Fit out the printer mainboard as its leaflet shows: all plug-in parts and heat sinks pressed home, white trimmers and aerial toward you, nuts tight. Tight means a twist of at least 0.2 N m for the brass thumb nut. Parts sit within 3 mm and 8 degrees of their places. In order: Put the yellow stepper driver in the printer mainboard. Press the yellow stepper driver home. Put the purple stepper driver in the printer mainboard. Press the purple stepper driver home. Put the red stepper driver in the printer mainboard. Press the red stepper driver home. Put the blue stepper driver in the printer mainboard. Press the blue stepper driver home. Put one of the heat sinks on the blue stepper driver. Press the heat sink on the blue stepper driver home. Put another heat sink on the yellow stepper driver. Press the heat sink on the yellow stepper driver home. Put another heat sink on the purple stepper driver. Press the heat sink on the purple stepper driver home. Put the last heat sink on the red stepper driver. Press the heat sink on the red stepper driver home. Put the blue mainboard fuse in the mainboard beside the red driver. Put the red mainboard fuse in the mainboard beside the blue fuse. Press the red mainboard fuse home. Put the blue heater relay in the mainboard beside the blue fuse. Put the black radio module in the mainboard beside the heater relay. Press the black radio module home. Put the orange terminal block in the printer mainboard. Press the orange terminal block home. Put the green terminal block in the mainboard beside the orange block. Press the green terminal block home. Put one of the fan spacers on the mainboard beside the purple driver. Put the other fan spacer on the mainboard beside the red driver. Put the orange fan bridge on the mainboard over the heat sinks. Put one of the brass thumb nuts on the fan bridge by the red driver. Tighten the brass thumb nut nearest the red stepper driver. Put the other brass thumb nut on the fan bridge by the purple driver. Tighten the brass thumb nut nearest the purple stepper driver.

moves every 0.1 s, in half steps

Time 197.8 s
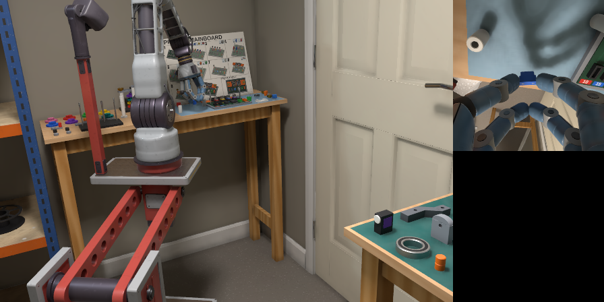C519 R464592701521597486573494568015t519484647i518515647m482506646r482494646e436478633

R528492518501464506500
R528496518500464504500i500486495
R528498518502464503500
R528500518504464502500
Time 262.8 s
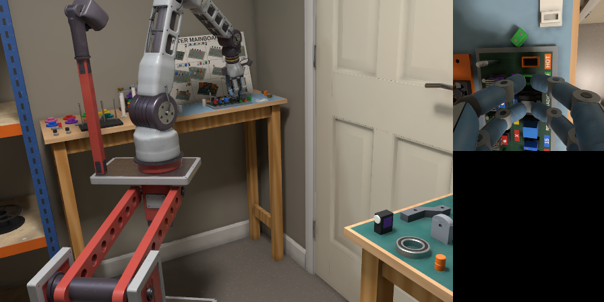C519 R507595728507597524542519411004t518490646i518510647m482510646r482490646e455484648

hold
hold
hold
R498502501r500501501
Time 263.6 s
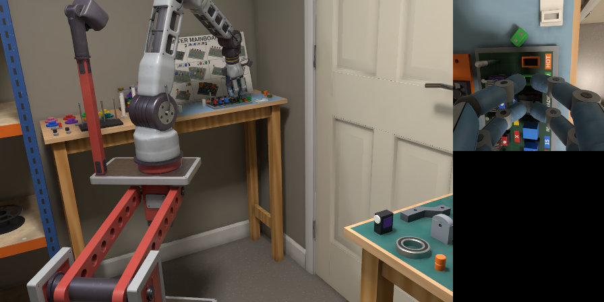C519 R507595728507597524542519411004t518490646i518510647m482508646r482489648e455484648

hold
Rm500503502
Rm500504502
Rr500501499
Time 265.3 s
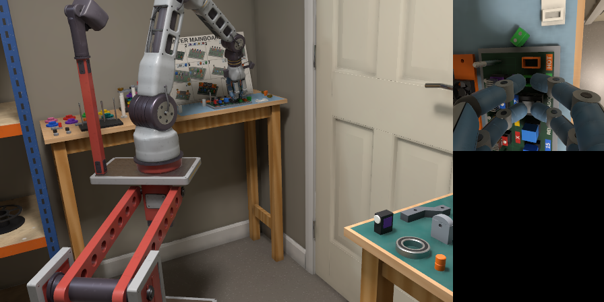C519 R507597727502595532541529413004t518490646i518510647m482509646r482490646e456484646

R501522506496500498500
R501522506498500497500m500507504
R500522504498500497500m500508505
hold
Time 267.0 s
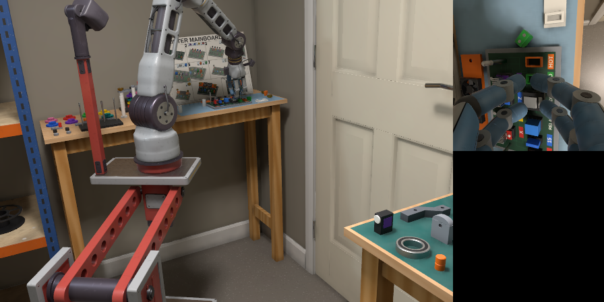C519 R507593727501593536540532414004t518490646i518510647m482520652r482491647e455483644

Rm500490495
hold
R500498500t500498501i500502500m500497498r500498500
R501484502t500495500i500505500m500504499r500494500
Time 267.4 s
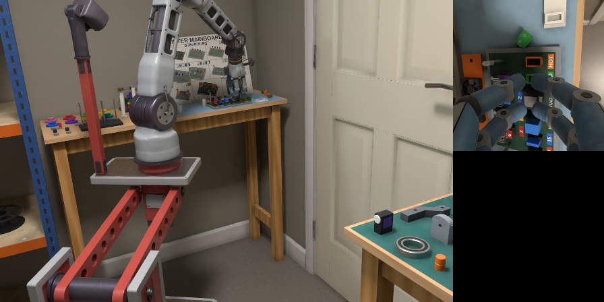C519 R507593727501593536540532414006t518489647i518511647m482511647r482490646e455483644

R507470507501498497500t500492500i500508500m500507500r500492500
R528468530499488491500t500494500m500506500
R548474555498476485500
R562486570498470482500
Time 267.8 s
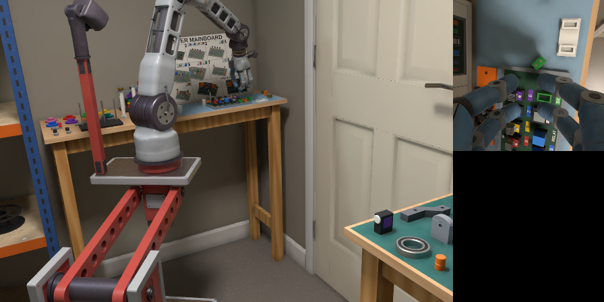C519 R514586735504593535553528420020t518482647i518518647m482518647r482482647e457484646

R566494577497470480500
R570502579496470479500
R570500579497470476500
R570500579497470476500
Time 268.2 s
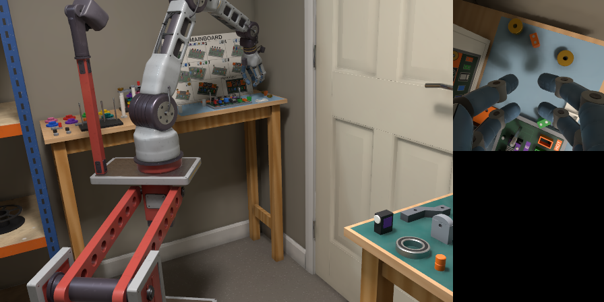C519 R530586752511593534573516434020t518482647i518518647m482518647r482482647e467493660

R570502579495470477500
R567518574495472477500
R556530564496476479500
R535536542499484487500
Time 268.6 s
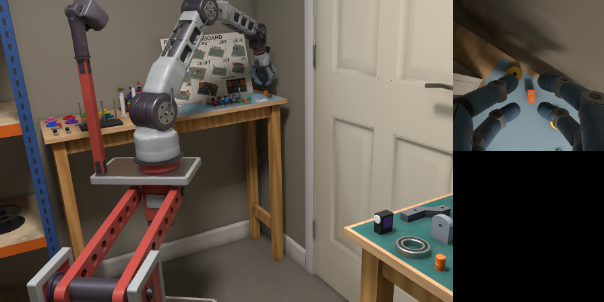C519 R543590767518592534586502449020t518482647i518518647m482518647r482482647e476505673

R513534518500494493500
R502520503
R500508500
hold
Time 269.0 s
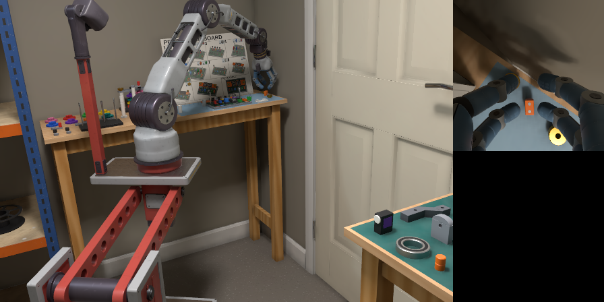C519 R544594769520592534587500450020t518482647i518518647m482518647r482482647e477507676

hold
R499516498
R500530496500498500500
R501528497
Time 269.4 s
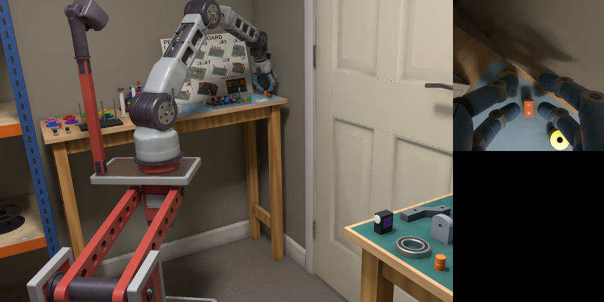C519 R544598768519592534587500451020t518482647i518518647m482518647r482482647e477508676

R499516498t500502500i500498500m500498500r500502500
R498510501t500505500i500495500m500494500r500505500
R500506500t500505500i500495500
Rt500505500i500495500m500494500r500505500
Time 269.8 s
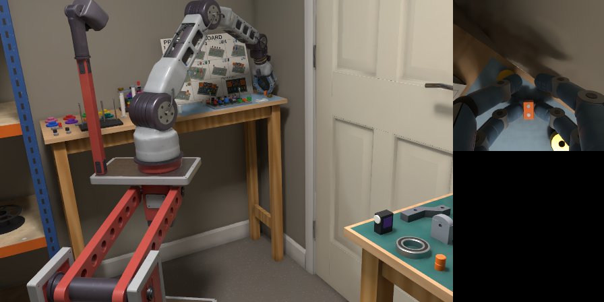C519 R544600768519592534587500451011t518487647i518514647m482513647r482486647e478508676

R500500500t500505500i500495500m500494500r500505500
Rt500505500i500495500m500499500r500501500
Rt500505500i500494500
Rt500505500i500494500r500500499
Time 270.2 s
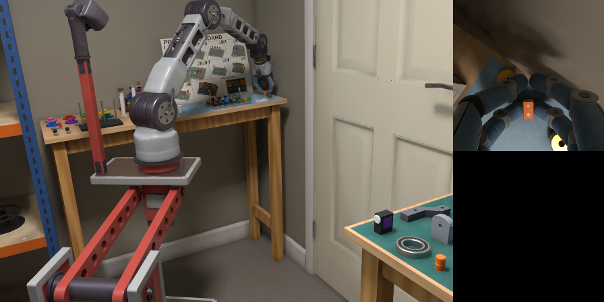C519 R544600768519592534587500451000t518493647i518508647m482513648r482486647e478508676

R500498500t500501499i500498499m500494498r500505498
R500484500t500503497i500494496m500489496r500510496
R499468498500498500500t500503498i500495497m500491497r500508498
R491452489498490501500t500502499i500497498m500493497r500507498
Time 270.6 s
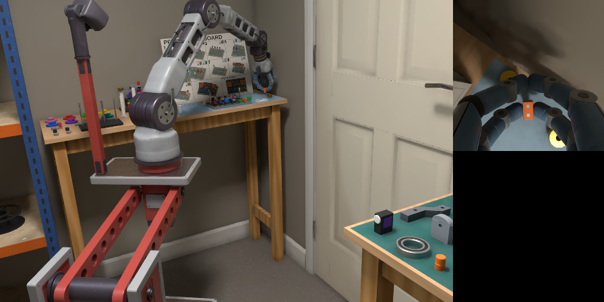C519 R543595768519592534588500452000t518494646i518506646m482511647r482487647e477507676

R483448480494480501500
R471460468492472502500
R464480461494466501500
R461492456494462501500
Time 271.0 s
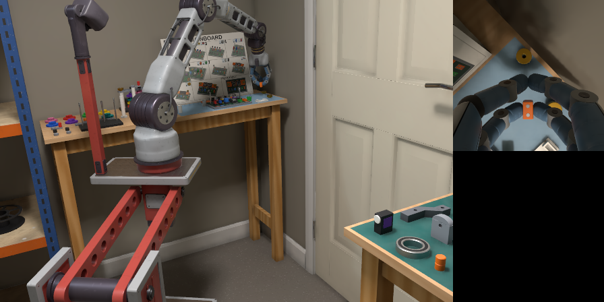C519 R537588760510594533596499473000t518494646i518507646m482511647r482487647e474502670

R460498454495462503500
R458500455498464504500
R458500455499464503500
R458500455499462503500
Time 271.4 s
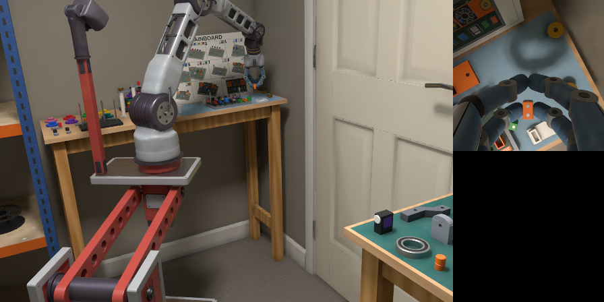C519 R527588750500594533600500501000t518494646i518507646m482511647r482487647e471496663

R460500454501462502500
R460500454503464501500
R460502454504464502500
R461510456506464501500
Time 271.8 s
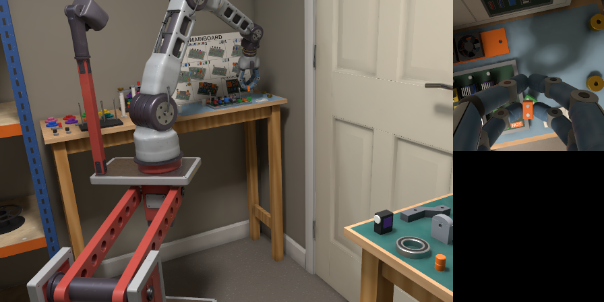C519 R518588741489593534596501528000t518494646i518507646m482511647r482487647e467491656

R464516461507466500500
R476522473506476501500
R487524487501488502500
R495516496
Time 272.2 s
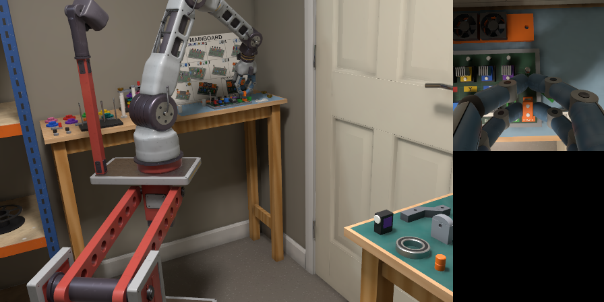C519 R513593736484592535591500542000t518494646i518507646m482511647r482487647e467489653

R499506498500498500500
hold
R500500500
hold
R500500500
R500506500
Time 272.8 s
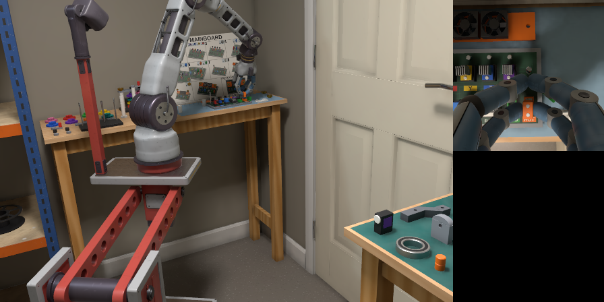C519 R513593735484592535591500543000t518494646i518507646m482511647r482487647e467490653

R503510501501498502500
R503510501
R502506499
R499506498
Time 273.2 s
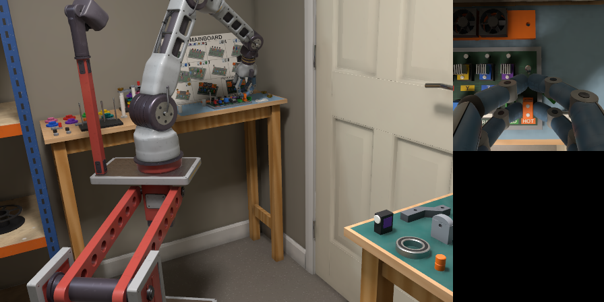C519 R514595735482592536590500543000t518494646i518507646m482511647r482487647e468490654

R500508500
R500508500
R500506500
hold
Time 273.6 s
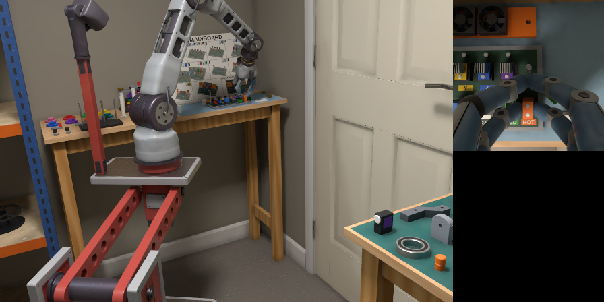C519 R514596735483592536590500543000t518494646i518507646m482511647r482487647e468491654

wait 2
Rt500501500i500498499m500494498r500506498
Rt500496500i500503500m500499499r500502499
Rt500491501i500508501m500504500r500498500
Rt500490501i500510501m500505500r500496500
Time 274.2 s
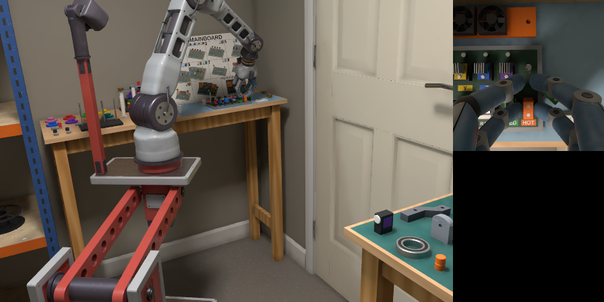C519 R514597735483592536590500543008t518487646i518511646m482513647r482486647e468491654

Rm500505500
Ri500504500
Rm500501500
hold
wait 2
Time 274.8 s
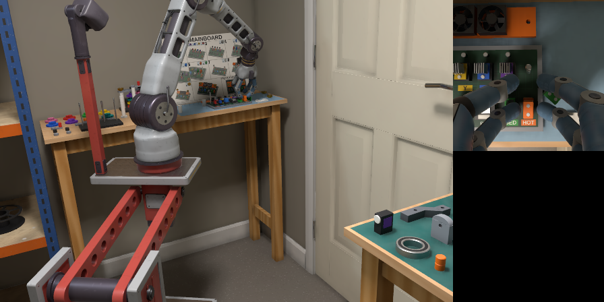C519 R514597735483592536590500543018t518483647i518517646m482517647r482483647e468491654

R500484500
R499470498t500503499i500499500m500497499r500503499
R499476498t500506499i500496500m500494499r500506499
Rt500505500m500494500r500506500
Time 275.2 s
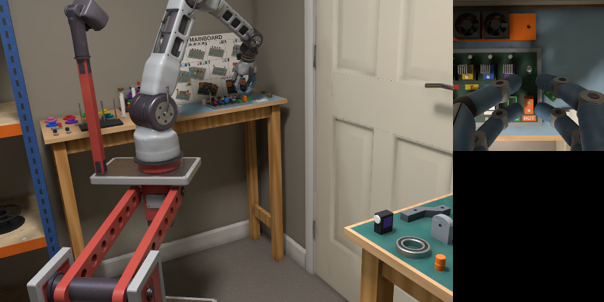C519 R514592735483592536590500543012t518487646i518515646m482513646r482487646e467489653

R498502501t500504500i500495500r500505500
R500504500t500504500i500495500m500495500r500505500
R500504500t500505500i500495500m500495500r500505500
R500504500t500504500i500495500m500495500r500505500
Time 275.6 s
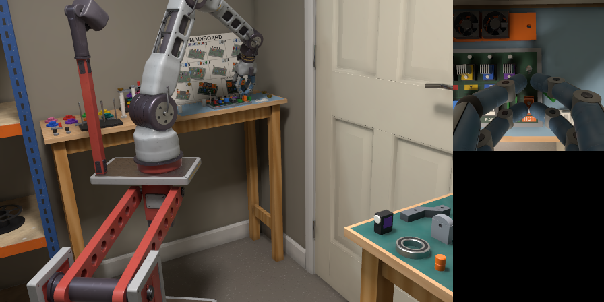C519 R513593735483592536590500543002t518492646i518509647m482508647r482492647e467490653

Rt500504500i500495500m500495500r500504500
R500504500t500503500i500495500
R499514503t500505497i500492496m500490495r500510495
R497522507t500503498i500495497m500493496r500507496
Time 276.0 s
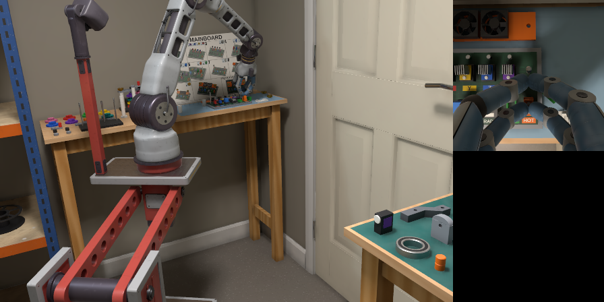C519 R513594736483592536590500543000t518494646i518506646m482507647r482492647e467490653

R496522505t500502499i500497498m500494497r500506497
Rt500502499i500497498
R498508501
R501500497m500494498
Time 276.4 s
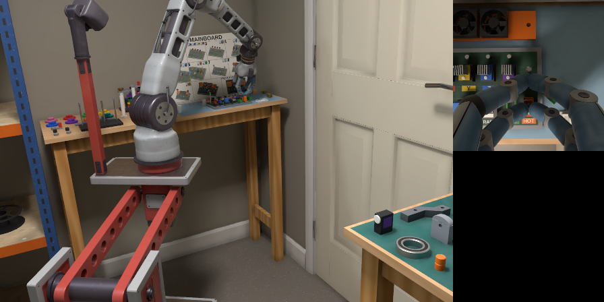C519 R513594736483592535590500543000t518494646i518507646m482507647r482492646e467490654

R501498497t500499500i500500499m500498499r500503499
Rt500493500i500506500m500504499r500496499
Rt500490501i500509501m500509500r500491500
Ri500509501m500509500
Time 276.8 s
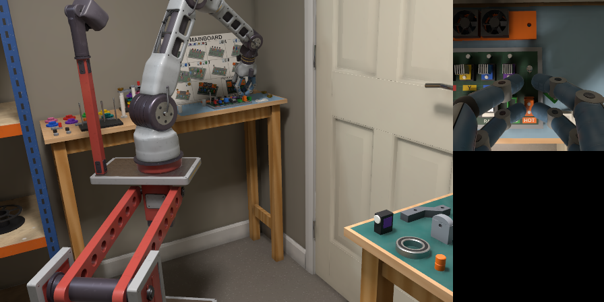C519 R513594735483592536590500543011t518486647i518513646m482513646r482487646e467490653

hold
Rt500498500
hold
R500498500
R500484500
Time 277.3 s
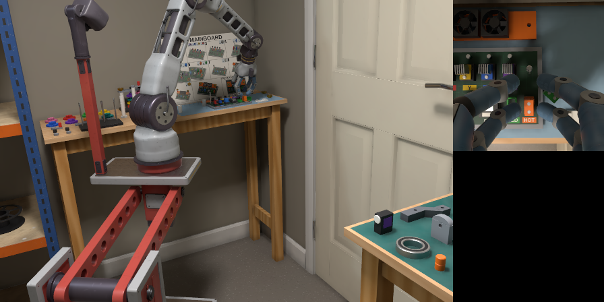C519 R513594735483592536590500543018t518483647i518517647m482517646r482484647e467490653

R500472500
R500478500
hold
hold
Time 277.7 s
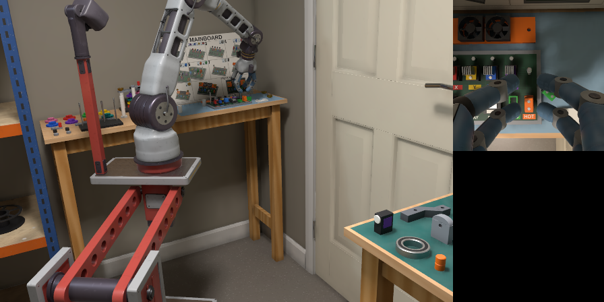C519 R513590735483592536590500543018t518483647i518517647m482517646r482484647e466489652

R500490500t500499500i500501500m500502500r500498500
R500478500500504500500t500497500i500503500m500504500r500496500
R505478504501516502500t500497500i500503500m500503500
R510486508504526502500
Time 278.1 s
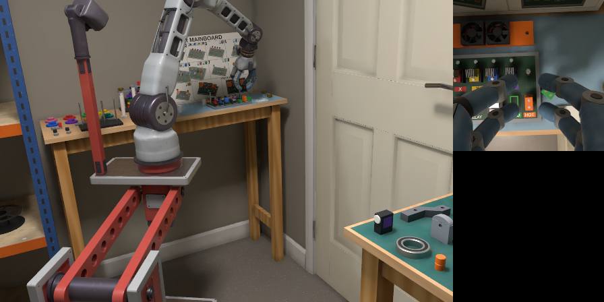C519 R514587736484592537592501538023t518481647i518519647m482520646r482481647e465488651

R514492510504530502500
R516496511504532502500
R516500514505534504500
R516500514505534504500
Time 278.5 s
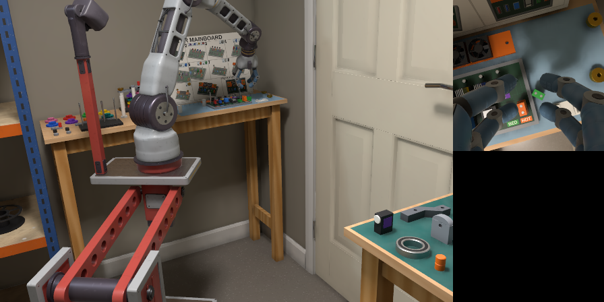C519 R517586738492590543599502515024t518480647i518520647m482520646r482480647e464487650

R515504512505532504500
R514508510505532504500
R512512512505532504500
R511516510507532503500
